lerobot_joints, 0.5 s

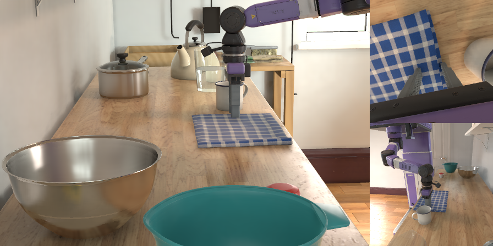R joints -13 75 -93 62 -102 80 -14, 775 432 20, -1 0 -100, 100 0 -1, 46. Torso joints 543. Camera -946 603 424, 97 -2 -25, -2 -100 -2
{"j1.pos": -12.9, "j2.pos": 74.7, "j3.pos": -93.5, "j4.pos": 61.6, "j5.pos": -101.5, "j6.pos": 79.9, "j7.pos": -13.9, "grip.pos": 42, "t1.pos": 543.1}

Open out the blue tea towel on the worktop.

{"j1.pos": -13.0, "j2.pos": 74.4, "j3.pos": -93.7, "j4.pos": 61.3, "j5.pos": -101.8, "j6.pos": 79.5, "j7.pos": -14.0, "grip.pos": 42, "t1.pos": 543.1}
